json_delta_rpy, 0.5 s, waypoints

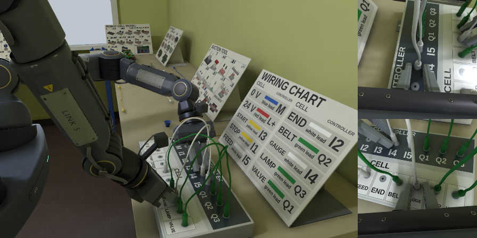R 491 -173 844, 61 21 -76, 31 -95 -1, 22. L 596 -78 844, 3 -65 -76, -100 -4 0, 22. Base. Camera 387 -642 1267, 23 88 -42, 97 -25 0

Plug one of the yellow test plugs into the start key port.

{"right": {"position": {"x": -9.1, "y": -1.3, "z": 1.3}, "rotation": {"roll": -0.5, "pitch": 0.3, "yaw": 0.0}}, "left": {"position": {"x": -0.7, "y": 12.0, "z": 0.4}, "rotation": {"roll": 0.7, "pitch": -0.2, "yaw": -0.5}}, "base": {"forward": 0.0, "left": -0.4, "turn_left": 0.0}}
